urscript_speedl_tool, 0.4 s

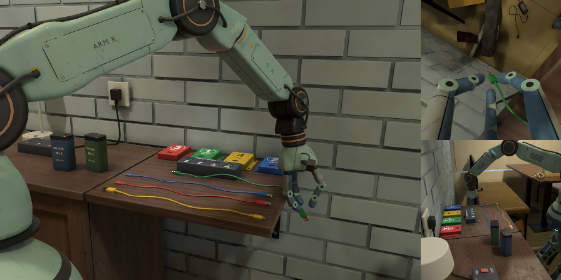R 235 384 834, 19 98 -11, -91 22 36, 25, tips 0 -21 146, 18 10 147, -18 10 147. Base. Camera 1159, 0 26 97, 100 -1 0

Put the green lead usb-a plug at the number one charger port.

speedl(in_tool([-0.002, -0.002, 0.033, -0.12, -0.02, -0.08]), a=5)
rq_move(255)
set_thumb([0.000, 0.043, -0.018])
set_index([-0.050, -0.029, -0.029])
set_middle([0.051, -0.029, -0.028])
set_base([0.000, 0.000, 0.000])
